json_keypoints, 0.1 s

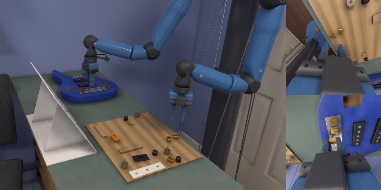R 462 -490 100, 0 0 -100, -16 -99 0, 24. L 377 68 109, 1 0 -100, 68 -73 1, 32. Base. Camera 1203 725 652, -63 -67 -40, -75 66 7
{"right": {"points": [462.4, -490.3, 219.7, 465.4, -468.3, 99.8, 458.5, -511.6, 99.7]}, "left": {"points": [375.5, 68.9, 228.9, 394.2, 49.5, 109.1, 358.9, 87.5, 108.6]}, "base": [0.0, 0.0, 0.000]}

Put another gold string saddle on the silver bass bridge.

{"right": {"points": [462.1, -497.7, 218.8, 464.7, -482.9, 98.7, 458.9, -513.8, 98.9]}, "left": {"points": [375.3, 69.5, 228.9, 394.1, 50.1, 109.2, 358.8, 88.0, 108.7]}, "base": [-0.1, 0.2, 0.000]}
